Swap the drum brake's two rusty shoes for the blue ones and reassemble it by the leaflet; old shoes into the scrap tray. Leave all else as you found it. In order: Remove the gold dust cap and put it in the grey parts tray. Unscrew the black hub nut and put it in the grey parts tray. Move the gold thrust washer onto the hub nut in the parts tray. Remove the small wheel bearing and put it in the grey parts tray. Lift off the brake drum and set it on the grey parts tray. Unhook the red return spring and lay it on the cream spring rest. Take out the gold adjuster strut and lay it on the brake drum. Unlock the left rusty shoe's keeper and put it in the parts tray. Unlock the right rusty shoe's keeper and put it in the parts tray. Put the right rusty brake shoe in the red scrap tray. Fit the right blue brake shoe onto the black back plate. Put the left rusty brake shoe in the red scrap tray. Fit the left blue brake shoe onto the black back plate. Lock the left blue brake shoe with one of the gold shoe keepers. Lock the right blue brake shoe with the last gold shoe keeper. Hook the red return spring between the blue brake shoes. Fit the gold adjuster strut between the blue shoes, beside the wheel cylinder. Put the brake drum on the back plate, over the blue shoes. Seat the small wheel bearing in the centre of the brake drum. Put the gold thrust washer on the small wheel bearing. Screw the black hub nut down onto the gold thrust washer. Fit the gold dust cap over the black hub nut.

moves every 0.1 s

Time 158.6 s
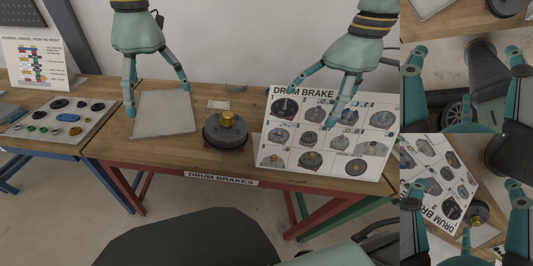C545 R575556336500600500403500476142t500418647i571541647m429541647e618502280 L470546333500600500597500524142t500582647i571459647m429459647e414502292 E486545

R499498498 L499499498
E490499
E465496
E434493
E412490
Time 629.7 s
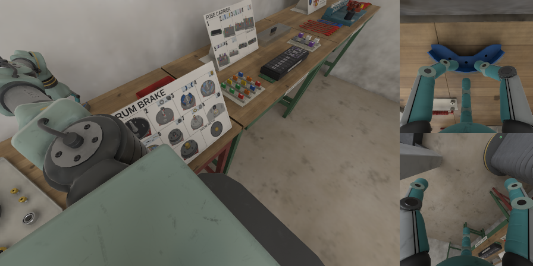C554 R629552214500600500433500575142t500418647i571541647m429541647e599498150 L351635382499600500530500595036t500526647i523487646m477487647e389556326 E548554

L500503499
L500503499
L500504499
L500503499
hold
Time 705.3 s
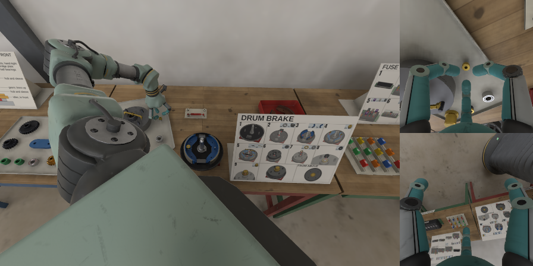C554 R628554214500600500433500575142t500418647i571541647m429541647e599499149 L444658396500600500600500508026t500521632i518489633m482489633e412556350 E548554

L500508498
L500507498500499500500
L500505498
hold
L500499499500500500500
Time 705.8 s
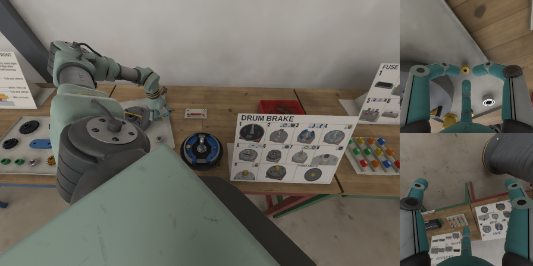C554 R628554214500600500433500575142t500418647i571541647m429541647e599499149 L444661396500600500600500509026t500521632i518489632m482489633e413557350 E548554

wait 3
L500501499
L500503499
L499505498
L499505499
L499505499
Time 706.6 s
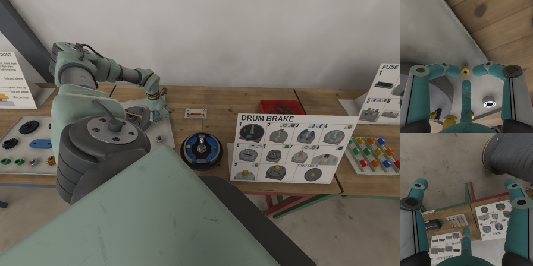C554 R628554214500600500433500575142t500418647i571541647m429541647e599499149 L444662396500600500600500509026t500521632i518489632m482489633e413558351 E548554

L500505499
L500503498
hold
hold
hold
Lt500496500i496503500m504503500
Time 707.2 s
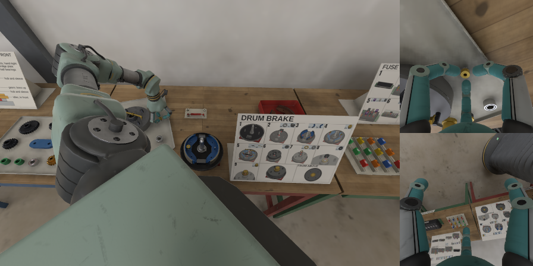C554 R628554214500600500433500575142t500418647i571541647m429541647e599499149 L444664395500600500600500509026t500521632i518489632m482489633e414559351 E548554

hold
Lt500496500i496503500m505503500
Lt500496500i496503500m505503500
Li496502500m505502500
Lt500496501i499500500m501500500
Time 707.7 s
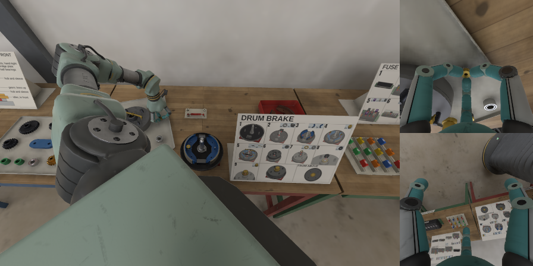C554 R628554214500600500433500575142t500418647i571541647m429541647e599499149 L444664395500600500600500509013t500515632i513493633m487493634e414559351 E548554

Lt500496500i500499499
Lt500500499i498501499m503501499
Lt500498497i494504496m507504495
Lt500499498
Li494503497m506503496
Lt500497498
Li493503496m507503496
Lt500496498i492503496m507504496
Lt500495497i492504495m508504495
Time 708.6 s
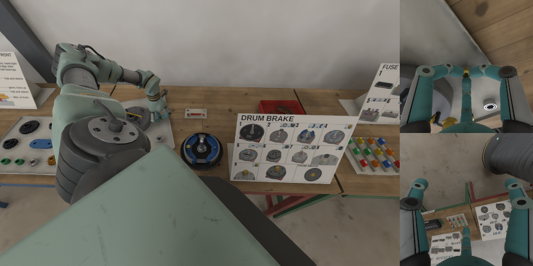C554 R628554214500600500433500575142t500418647i571541647m429541647e599499149 L444664396500600500600500509012t500514632i513493633m488494633e414559351 E548554

hold
Lt500494496i490504494m510505494
hold
L500495499t500493495i489505493m511506493
L500487500500499500500
L500475500500497500500t500492495i488506492m512506491
L500465499500496500500t500491494i487507491m513507490
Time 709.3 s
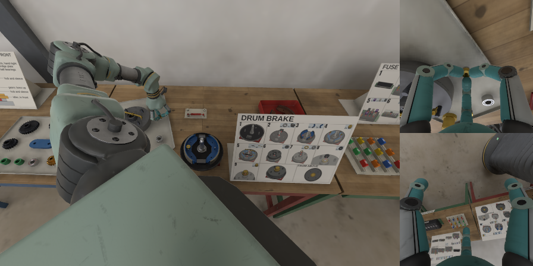C554 R628554214500600500433500575142t500418647i571541647m429541647e599499149 L444659395500600500599500511012t500514632i513493633m488494633e413557350 E548554

L506460497500496500500
L514461494500497500500
L525467491500497500500
L533477488500497500500
L538486486500497500500
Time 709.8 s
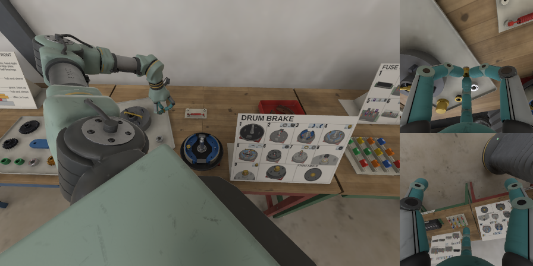C554 R629554214500600500433500575142t500418647i571541647m429541647e600499149 L452646393500600500599500515012t500514632i513493633m488494633e409553348 E548554

L541492486500497500500
L541493485500497500500
L542494484500497500500e518506513
L541494484500496500500e520505513
L542493485
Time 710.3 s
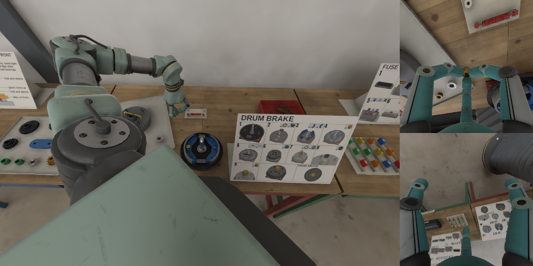C554 R628554214500600500433500575142t500418647i571541647m429541647e599499149 L472643386500600500598500521012t500514632i513493633m488494633e416555352 E548554

L541493484499497500500
L541494484500497500500
L541494484500496500500
L541495485500496500500
L541494485500497500500
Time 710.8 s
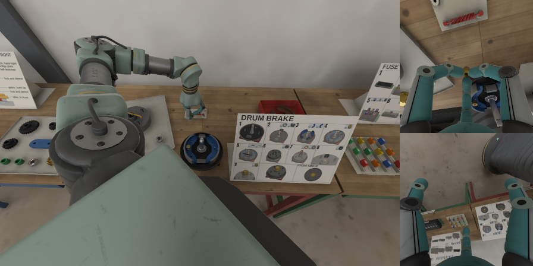C554 R628553214500600500433500575142t500418647i571541647m429541647e599499149 L490641380500600500597500526012t500514632i513493633m488494633e426558358 E548554

L540494485500497500500
L540494483500497499500
L539495481500497499500
L536496476500497500500
L531496470500497500500
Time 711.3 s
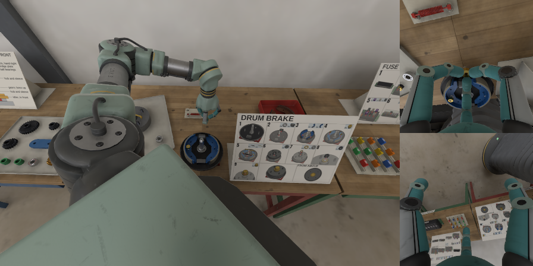C554 R628554213500600500433500575142t500418647i571541647m429541647e599499149 L507639372500600500595500530012t500514632i513493633m488494633e438561362 E548554

L524497463500496500500
L516498459
L510500457500497500500
L507501456500497500500e513505502
L504503456499496500500
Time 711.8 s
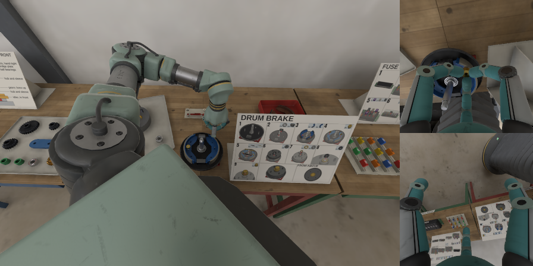C554 R628554213500600500433500575142t500418647i571541647m429541647e599499149 L514639354500600500594500535012t500514632i513493633m488494633e445564364 E548554

L502504456499496500500
L500505461499497500500
L499506470500497500500
L498505481500497500500
L498503490
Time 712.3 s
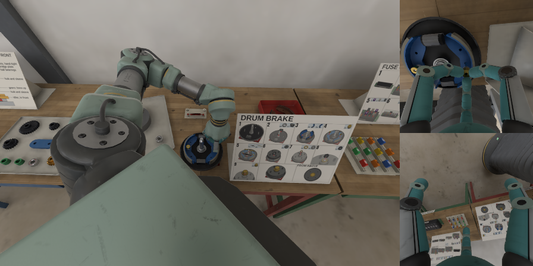C554 R628554213500600500433500575142t500418647i571541647m429541647e599499149 L514642340500600500592500540012t500514632i513493633m488494633e449568364 E548554

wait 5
L499499500
hold
hold
L498500500
L498501500
L499502500
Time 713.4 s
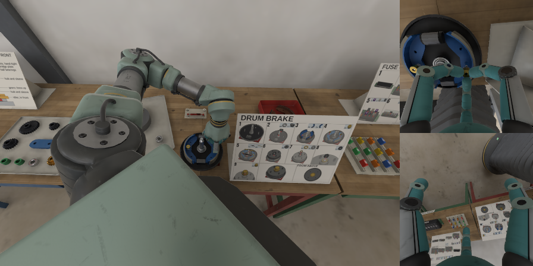C554 R628554213500600500433500575142t500418647i571541647m429541647e599499149 L514643340500600499592500540012t500514632i513493633m488494633e449568363 E548554

L499502499
L499502499t500491493i488508491m514506490
L499502500
L499501500
hold
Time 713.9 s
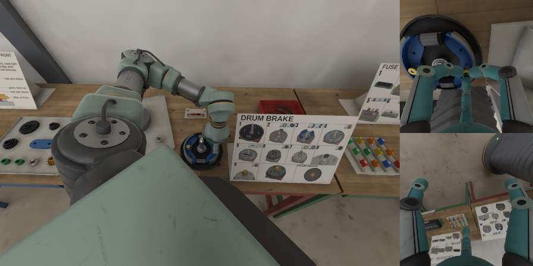C554 R628554213500600500433500575142t500418647i571541647m429541647e599499149 L514644340500600499592500540012t500514632i513494633m488493633e449569363 E548554

hold
hold
L499500500
hold
L499501500
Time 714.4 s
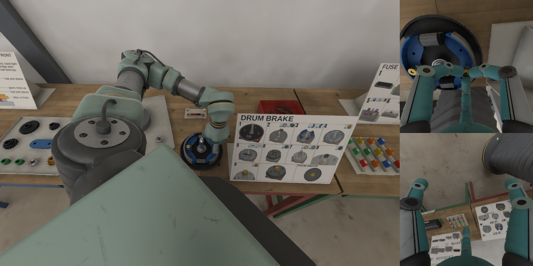C554 R628554213500600500433500575142t500418647i571541647m429541647e599499149 L514644340500600499592500540012t500514632i513494633m489493633e449569363 E548554

L500501500
L500502500i486507490m512508490
hold
L499501499
L499501499
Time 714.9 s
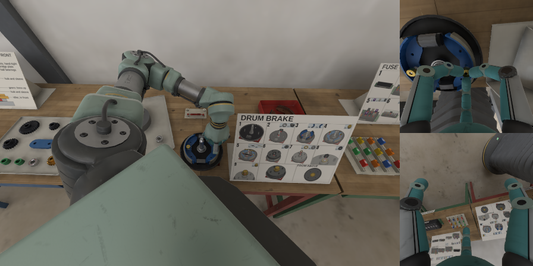C554 R628554213500600500433500575142t500418647i571541647m429541647e599499149 L514645340500600499592500540012t500514632i513494633m488493633e449570363 E548554

L499501500
L499501500
L499501500
L499502499
hold
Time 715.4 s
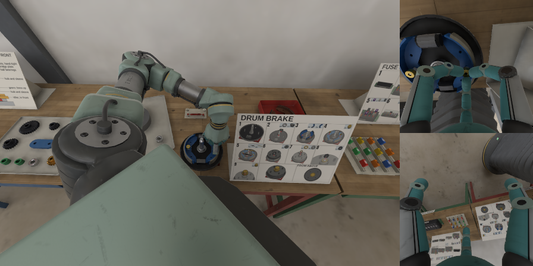C554 R628554213500600500433500575142t500418647i571541647m429541647e599499149 L514646340500600499592500540012t500514632i513494633m488493633e449570363 E548554

L499501499
L499501499
L499501499
L499501499
L499501499
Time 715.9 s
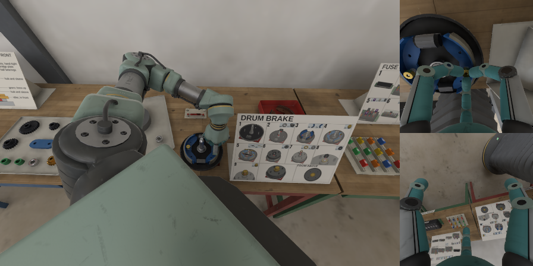C554 R628554213500600500433500575142t500418647i571541647m429541647e599499149 L514647340500600499592500540012t500514632i513494633m488493633e449571363 E548554

L499502499
L499499500
hold
hold
hold
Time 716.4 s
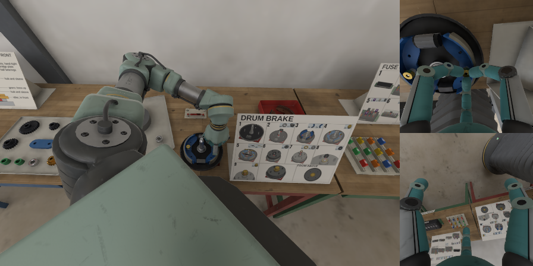C554 R628554213500600500433500575142t500418647i571541647m429541647e599499149 L514647340500600499592500540012t500514632i513493633m488494633e449571363 E548554

hold
hold
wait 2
L499500500
hold
L499501500500501500500
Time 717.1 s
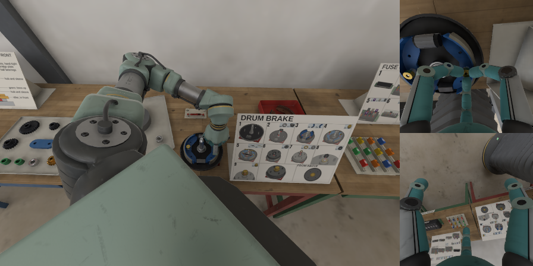C554 R628554213500600500433500575142t500418647i571541647m429541647e599499149 L514647340500600499592500540012t500514632i513493633m488494633e449571363 E548554

L499501500500508500500
L499501500500516500500
L499500500501523500500
L499500500501526499500
L499500500500527499500
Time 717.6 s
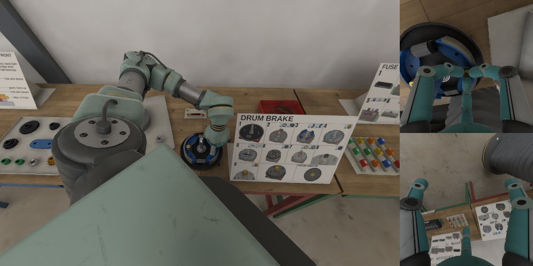C554 R628554214500600500433500575142t500418647i571541647m429541647e599499149 L514648340500600500598500518012t500514632i512493633m488494633e450570363 E548554

L499500500500527500500
L499500500500527500500
L499500500500527500500
L499500500500527500500
L499500500500527500500
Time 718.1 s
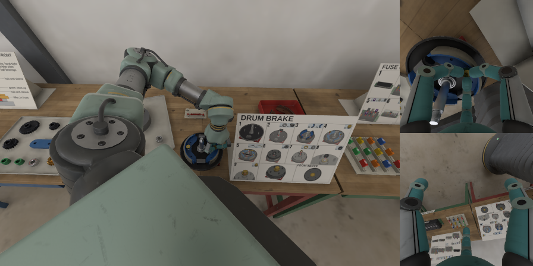C554 R628554214500600500433500575142t500418647i571541647m429541647e599499149 L514648340500600500597500476012t500514632i512493633m488494633e451568364 E548554

L499500500500527500500
L499499500500527499500
L499500500500520499500
hold
L499499500500503500500
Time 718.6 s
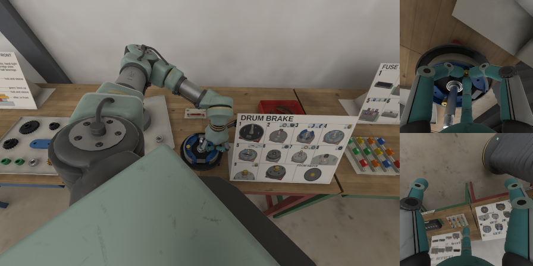C554 R628554214500600500433500575142t500418647i571541647m429541647e599499149 L514648340500600500584500445012t500514632i512493633m488494633e452566365 E548554

hold
L499500500i488508490m513507491
hold
hold
L499500499500492500500t500494496i492505494m508504495
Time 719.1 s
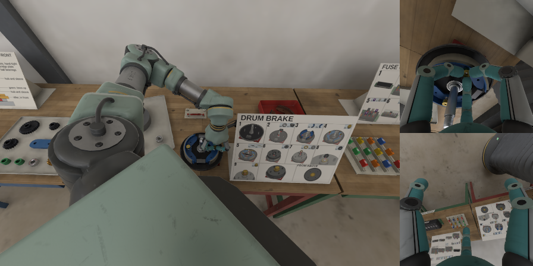C554 R628554214500600500433500575142t500418647i571541647m429541647e599499149 L514648340500600500584500445012t500514632i512493633m488494633e452566365 E548554

L499500499500483500500t500499499i499501499m502501499
L499500499500469500500t500501500i501499500m499500500
L499500499500459500500t500503500i502498500m497499500
L499500499500452500500t500504500i503497500m496498500
L499500499500450500500t500506500i506496500m493496500
